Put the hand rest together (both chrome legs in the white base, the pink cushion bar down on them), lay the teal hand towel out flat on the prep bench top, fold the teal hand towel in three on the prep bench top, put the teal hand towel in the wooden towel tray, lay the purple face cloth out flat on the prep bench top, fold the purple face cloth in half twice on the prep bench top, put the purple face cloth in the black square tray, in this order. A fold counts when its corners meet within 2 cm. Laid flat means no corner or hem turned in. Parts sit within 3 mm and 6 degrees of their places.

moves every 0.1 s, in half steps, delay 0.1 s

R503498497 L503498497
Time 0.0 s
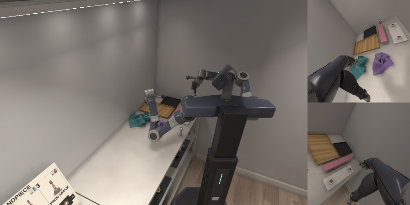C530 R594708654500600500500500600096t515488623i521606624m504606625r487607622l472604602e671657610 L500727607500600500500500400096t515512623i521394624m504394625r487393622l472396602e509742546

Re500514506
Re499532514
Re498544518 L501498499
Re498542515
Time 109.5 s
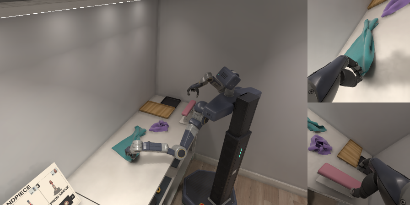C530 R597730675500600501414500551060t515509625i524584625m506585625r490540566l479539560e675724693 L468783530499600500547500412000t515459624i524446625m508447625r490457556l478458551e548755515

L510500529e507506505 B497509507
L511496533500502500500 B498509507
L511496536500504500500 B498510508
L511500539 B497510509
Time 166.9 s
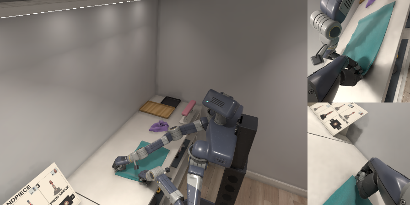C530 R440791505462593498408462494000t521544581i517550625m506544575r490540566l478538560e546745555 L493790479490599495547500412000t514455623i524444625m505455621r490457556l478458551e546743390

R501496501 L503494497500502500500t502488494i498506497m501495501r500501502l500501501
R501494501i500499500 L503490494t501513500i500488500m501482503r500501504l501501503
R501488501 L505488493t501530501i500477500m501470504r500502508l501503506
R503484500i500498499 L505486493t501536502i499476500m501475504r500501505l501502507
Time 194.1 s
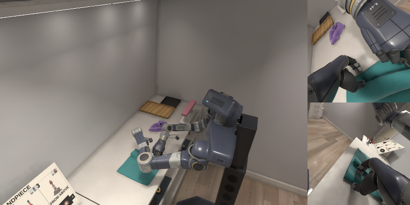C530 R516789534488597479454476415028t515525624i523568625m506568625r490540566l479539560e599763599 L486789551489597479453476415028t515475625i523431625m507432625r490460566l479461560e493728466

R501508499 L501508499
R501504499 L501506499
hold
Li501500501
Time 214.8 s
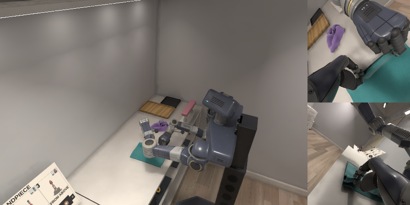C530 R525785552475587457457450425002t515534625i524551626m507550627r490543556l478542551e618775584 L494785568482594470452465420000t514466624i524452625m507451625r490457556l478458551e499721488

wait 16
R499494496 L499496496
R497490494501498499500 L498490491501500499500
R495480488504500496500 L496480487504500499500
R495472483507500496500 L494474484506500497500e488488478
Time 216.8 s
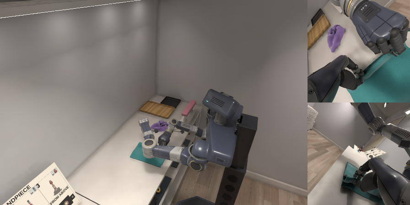C530 R524783551476587458457451424002t515534625i524551626m507550627r490543556l478542551e617774586 L494784567482594471452466419000t514466624i524452625m507451625r490457556l478458551e499720487

R494464478510500496500 L491466481507500496500
R493462477512500495500 L493462480507500496500
R493462477510500493500 L491462478506500495500
R491462475510500493500 L489464475506500495500
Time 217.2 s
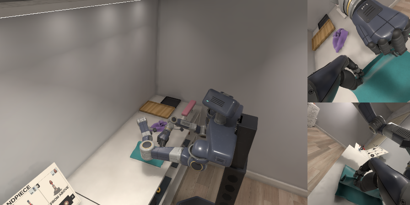C530 R522776547479591465455459421002t515534625i524551626m507550626r490543556l478542551e613770592 L492776563485596476451471418000t514466624i524451625m507451625r490457556l478458551e495718481

R489466473512500495500e458470538 L487466471507500496500
R486470467512500495500 L485468468509502495500e488494460
R485472465512500492500 L480470466509502495500
R483472464512500492500 L480470466509500495500
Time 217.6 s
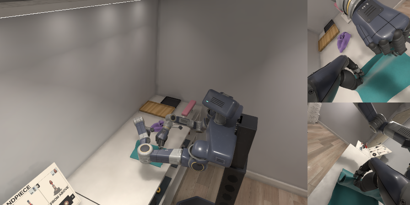C530 R519769542484595473453469417002t515534625i524551626m507550626r490543556l478542551e603764599 L489769558488598481450478416000t514466624i524451625m507451625r490457556l478458551e493717473

R483474464513502494500 L483470467509500495500
R486476464512502495500 L486474464509500495500
R485476462510500493500 L485476462509500495500
R485480462510500493500 L484480461507500496500e498502462
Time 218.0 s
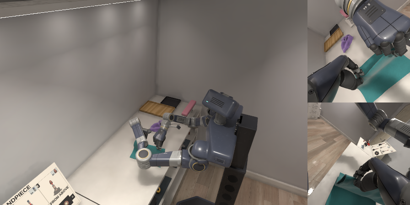C530 R516764534489598482451479415002t515534625i524551626m507550626r490543556l478542551e590756603 L485764550492599488449486415000t514466624i524451625m507451625r490457556l478458551e491717463

R485490462512500495500 L484490461506500495500
R485498462509500495500 L482500459506500495500
R485502465507500496500 L482504459506500497500
R486502467507500496500e458478489 L482504462506500497500e502510469
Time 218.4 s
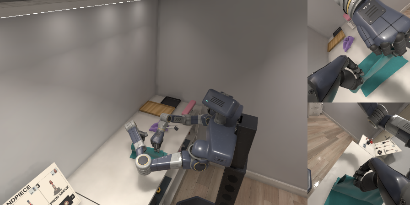C530 R512762527494599490451488414002t515533625i524551626m507550626r490543556l478542551e578748602 L481762542495600493449492414000t514466624i524451625m507451625r490457556l478458551e491719454

R487506471507500496500 L483504467504500496500
R493508480506500497500 L489504475
R507506505500500500500 L501504501
R520502531494500503500 L516504529497502503500
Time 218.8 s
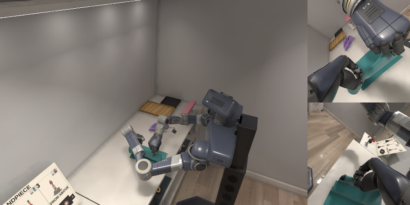C530 R509763522496600494451493413002t515533625i524551626m507550626r490543556l478542551e570744600 L478763536498600496449495414000t514466624i524451625m507451625r490457556l478458551e491721447

R525502542491500505500 L522504542496502504500
R522504542491500505500 L522504542494500505500
R521508538491500505500 L519510536493498504500e498486540
R521514532491500505500 L518514532493500504500
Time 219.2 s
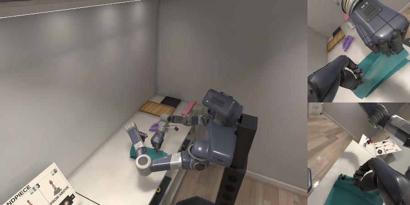C530 R513764530493599488451486414002t515533625i524551626m507550626r490543556l478542551e580749603 L482764545495600492449491415000t514466624i524451625m507451625r490457556l478458551e491721454

R521522532490500504500e558532502 L518518532494500505500
R521526532488500505500 L518522532494500505500
R520526531490500507500 L517526531491500505500
R520526531490500507500 L517526531491500505500
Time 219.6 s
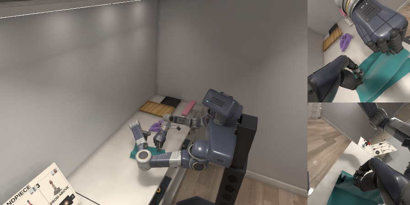C530 R517769537488597480452476416002t515534625i524551626m507550626r490543556l478542551e593757603 L486769552492599486449484415000t514466624i524451625m507451625r490457556l478458551e491719462

R517530528488500505500 L517528528494500505500
R513534523488500505500 L514534525494500505500
R512538519490500507500 L510536520493500507500
R510540518491500505500e538526474 L509534519493500507500
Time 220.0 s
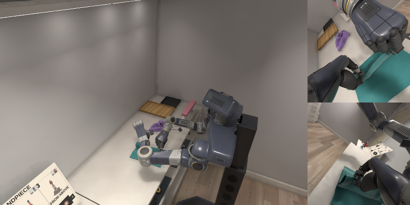C530 R520776543483594471453467418002t515534625i524551626m507550626r490543556l478542551e605765597 L489776558488597480450477416000t514466624i524451625m507451625r490457556l478458551e493720471

R509538516493500504500 L508532515496500504500
R508532512493500504500 L505530512497502503500e507504526
R505520506 L503522506497502503500
R506512503499498501500 L503512500499500501500
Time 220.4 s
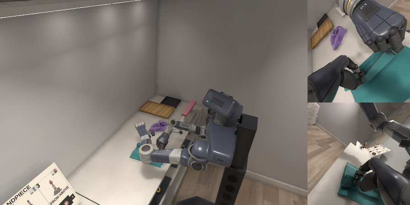C530 R521783546479592465454460421002t515534625i524551626m507550627r490543556l478542551e613771591 L490784561485596476450472418000t514466624i524451625m507451625r490457556l478458551e495722477

hold
R503500497 L500500497
hold
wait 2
R503500500501502499500 L501500499
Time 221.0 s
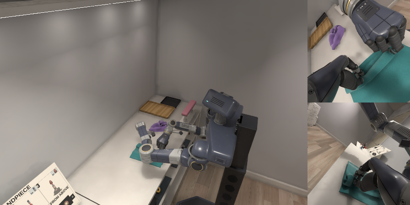C530 R522785546479591465455459420002t515534625i524551626m507550627r490543556l478542551e614772590 L490785561485596476451472418000t514466624i524451625m507451625r490457556l478458551e495722478

R503500500503502497500 L503500500
R504500504504500496500 L504500504504500499500
R507500507507500496500 L507500507506500497500
R507500507509500495500 L508500509506500497500
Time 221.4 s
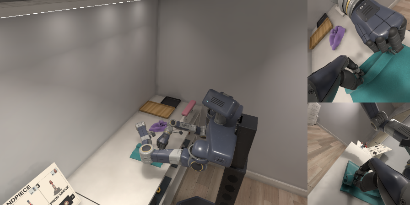C530 R522785548481593467454462420002t515534625i524551626m507550626r490543556l478542551e614771591 L491785562486596477451473417000t514466624i524451625m507451625r490457556l478458551e495723478

R508500509510500493500 L509500513506500497500
R508500509512500495500 L509502513504500496500
R507500507510500496500 L507502510504500496500
R504500504504500496500 L503500506504500499500
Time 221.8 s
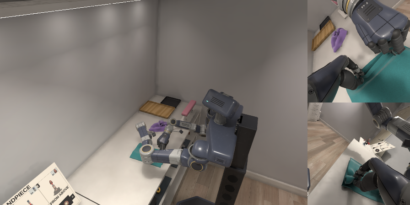C530 R524785550485595474453470417002t515534625i524551626m507550626r490543556l478542551e613769594 L493786565489597481450478416000t514466624i524451625m507451625r490457556l478458551e496724479

R504498502503500497500 L501498501
R503498500 L500498500501500499500
hold
hold
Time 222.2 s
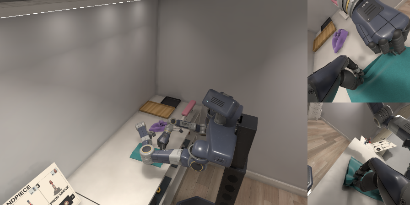C530 R524785551486596476452473417002t515534625i524551626m507550626r490543556l478542551e612768595 L493786566490598482450479416000t514466624i524451625m507451625r490457556l478458551e496725479

R500498497m499493497 L500496497i498505498
R499496496t501508497i499500499m499500498r500499502l500499501 L500494497t502494498i499498500m500498499r500501502l500501501
R499494496504500499500t500495499i500513501m500514500r500498506l501498505 L493492498504500499500t501505500i501485502m500485501r500502506l501503503
R499494496510500496500t500487499i501521500m500520499r500497507l501497506 L487492498507500496500t501514500i501479501m500477500r500502505l501502507
R496494498515500492500t500484500i500519500m500522499r500499507l501498507 L483494496509498495500t500516500i500479499m500479500r500501507
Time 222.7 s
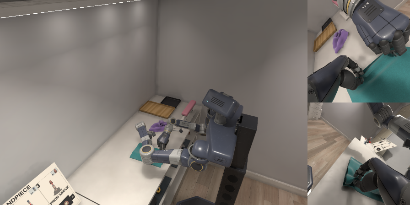C530 R524785551487597477452474416005t515534624i524554626m506554626r490542558l478541552e611768596 L492785566490598484450481416004t515466624i524446626m507446625r490458558l478459552e496725479

R493494498516500491500t500489500i499513499m500513499e467470532 L483494496510498493500t500511500r500501505l500500504
R493496498516500491500r500500502l500500502 L485496498513498494500r500501503
R496498498518500490500r500500502l500500501 L486498496513500494500r500500502l500500501
R497500497516500491500 L489502497513500494500r500500501l500500501
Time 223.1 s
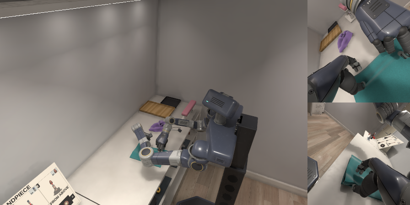C530 R523784551493599489451487414039t515519624i524574625m507574625r490540565l479539559e605762601 L488784566495599491450490414040t515481624i524426625m507426625r490460565l479461558e495728476

R497504497513500494500 L493506495510500493500
R499506499510500496500 L497506497509500495500
R500502497506500497500 L500504497
R500500497 L503502497501500499500
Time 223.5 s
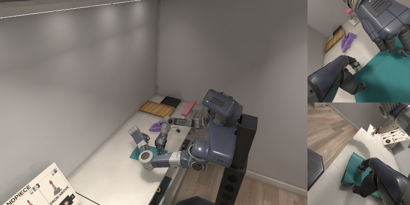C530 R522785551499600499451499413041t515519624i523575625m507574625r490540566l479539559e600758604 L487785566500600499450499413041t515481624i524425625m507425625r490460566l479461559e496731473

hold
hold
hold
R506502503 L503500503
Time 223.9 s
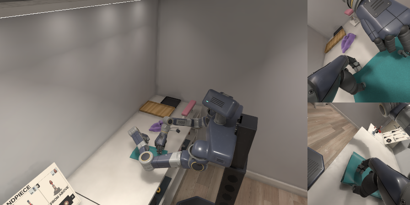C530 R522785551500600500451500413041t515519624i523575625m507574625r490540566l479539559e599758604 L487786566500600500450500413041t515481624i524425625m507425625r490460566l479461559e496732472

R508504509 L505504509e502494514
R507508510 L507508510
R504510507 L507508507
R503508503 L506506503
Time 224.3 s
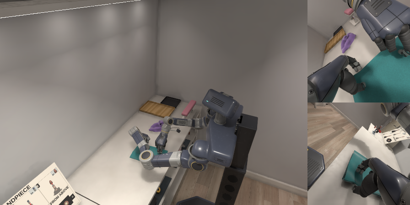C530 R523787553499600500451499413041t515519624i523575625m507574625r490540566l479539559e601758604 L488787568500600500450500413041t515481624i524425625m507425625r490460566l479461559e496731474

R501504501 L504502502
L503500500
Lt500499500
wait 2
R503500500 L503498500
R506500503 L504500502
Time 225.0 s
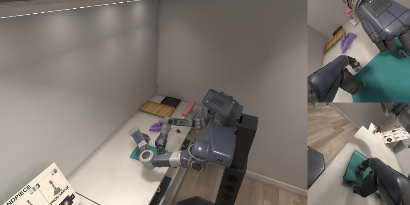C530 R523788554500600500451500413041t515519624i523575625m507574625r490540566l479539559e602759604 L488788569500600500450500413041t515481624i524425625m507425625r490460566l479461559e497732475

R507500507 L505500506
R508500509 L507500510t500499500
R507500510 L506498513
R507500510 L506498513
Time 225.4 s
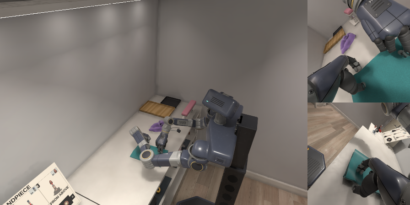C530 R524788555499600500451500413041t515519624i523575625m507574625r490540566l479539559e603759604 L489788570500600500450500413041t515481624i524425625m507425625r490460566l479461559e497732477

R505498512 L508500512
R505498512i500499500 L507500510
R507498510 L504498507t500499500
R507498507 L505498506
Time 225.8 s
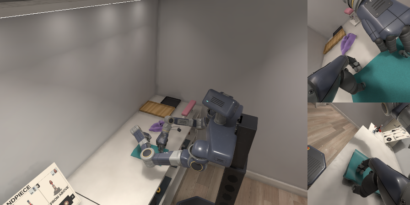C530 R525788558499600500451499413041t515519624i524575625m507574625r490540566l479539559e605759604 L490788573500600500450500413040t515481624i524425625m507425625r490460566l479461559e498732480

R504498504 L504500504
hold
L503500500
R501500499
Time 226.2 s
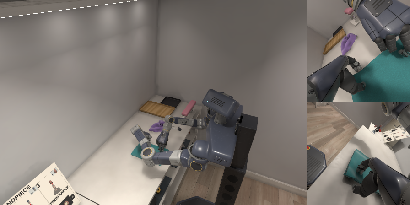C530 R526788560499600500451499413040t515519624i523574625m507574625r490540566l479539559e606759604 L490788575500600500450500413040t515481624i524425625m507425625r490460566l479461559e498731481

hold
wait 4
L502500496
hold
hold
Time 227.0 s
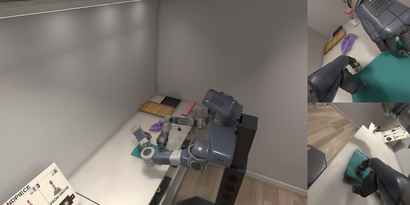C530 R526788560499600500451500413040t515519624i523574625m507574625r490540566l479539559e606759604 L491788575500600500450500413040t515481624i524425625m507425625r490460566l479461559e499732481

L500498497
hold
R500496497 L500496497
R500490497 L500492497
R499482493501500499500 L499482493501500499500t501500500
R497476484504500499500 L495474486504500499500
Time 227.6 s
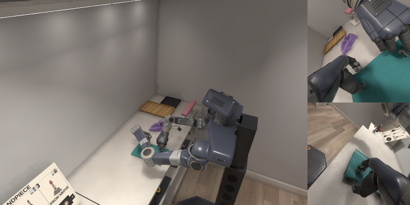C530 R526787559500600500451500413040t515519624i523574625m507574625r490540566l479539559e606759604 L490788574500600500450500413040t515480624i524425625m507425625r490460566l479461559e498731481

R491476473509500498500 L489476473507500496500t500501500
R485482460515500492500e438466512 L479484459515498492500e488512451
R478490452518498490500 L473490452519498491500
R477494448519498488500 L471490450520498490500
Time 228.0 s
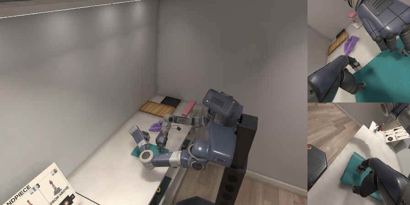C530 R524782554503600506451507413040t515519624i523574625m507574625r490540566l479539559e597754606 L488783570503600506451507413040t515481624i524425625m507425625r490460566l479461559e496732473

R477494448520498490500 L474490453519498488500
R480492448519498491500 L477490454518498490500
R480494448519498491500 L477492454518498490500
R477494448519498491500 L476494452519498488500e508522461
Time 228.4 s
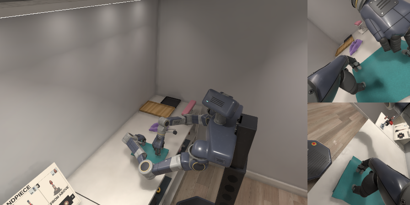C530 R519781544511597521454524415040t515519624i523574625m507574625r490540566l479539559e578746604 L481781560511597521453524415040t515481624i524425625m507425625r490460566l479461559e496739460

R478502452515498492500 L477502454516500491500
R481514458510500496500e451482466 L479516459510500493500
R487526468506500497500 L486528472
R494534481 L492532485501500499500
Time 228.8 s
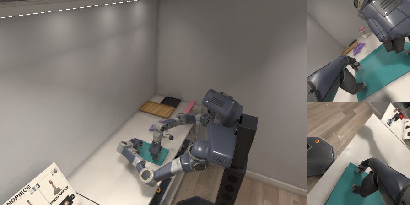C530 R514782534517593533456537418040t515519624i523574625m507574625r490540566l479539559e563741596 L476782550517593533456537418040t515481624i524425625m507425625r490460566l479461559e499744453

R498532491 L497528494
R500520497 L503520500
R501510499 L504510502
hold
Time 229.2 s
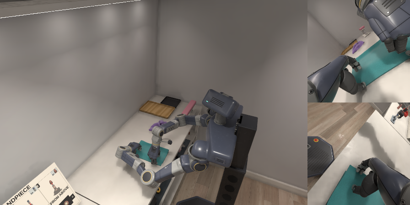C530 R512788531518593533457538418040t515519624i523574625m507574625r490540566l479539559e562743593 L475788548518592534457538418040t515481624i524425625m507425625r490460566l479461559e500747453

R503502500i500502500m500501501
hold
hold
R500502497i501503501m500502501 L500504497
R499502493i501504501 L498506491499500501500
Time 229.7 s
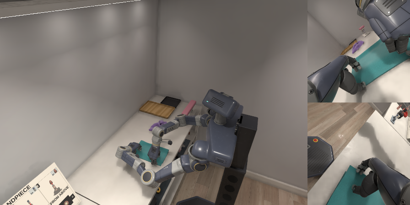C530 R512788531517593533457537418039t515519624i523572625m506573625r490540566l479539559e562743593 L475788548518593533457538418039t515480624i524425625m507425625r490460566l479461559e500747453

R492502483499500501500m500503501 L494506481t500503501
R487504474497500503500i501505501m500504501 L490504471496500501500
R483504467497500503500i501505501 L485504462494500503500t500506501
R481502464496500501500i501506501 L481506458t500508501e497490481
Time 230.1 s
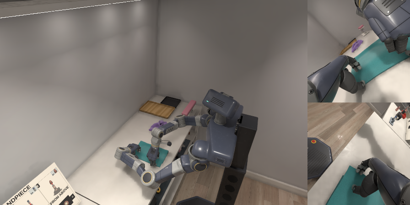C530 R510789526516594531456535417038t515519624i524572625m506573625r490540566l479539559e561743591 L473788544517593531456536417036t515476624i524425625m507425625r490460566l479461559e500746451

R479502462496500501500i501507501m499505501 L481506458494500503500t500508501
R479504462496500504500 L481504458494500503500t500510501
R481504461496500504500e481496476 L484504458494500503500t500510501
R484504461496500501500i501507500m500504501 L482504457494500503500t500511501
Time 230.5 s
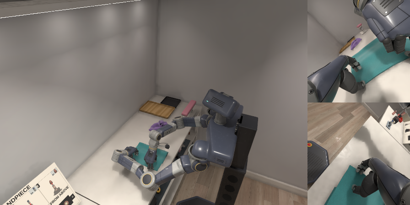C530 R505789518514595528455531416040t515519624i524573625m506574625r490540566l479539559e556743585 L468789535515595529455532416037t515477624i524425625m507425625r490460566l479461559e499745447

R485504462496500501500 L484504461494500503500
R487502468497500503500 L485504468t500510501
R491502478497500503500 L490506477496500501500t500510501
R494502487 L494506484
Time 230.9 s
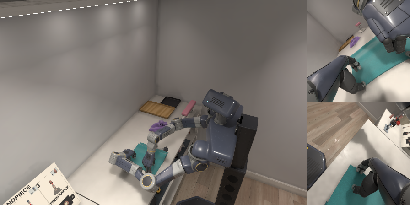C530 R502789510513596525455528415042t515519624i524576625m506575625r490540566l479539559e553742580 L465788528513596526455529416039t515480624i524425625m507425625r490460566l479461559e499744443

Ri500504501
Ri500503501m500502500 L499506496
hold
Rm500501500
R501504499i500502500
R500504497m500500501 L499506493
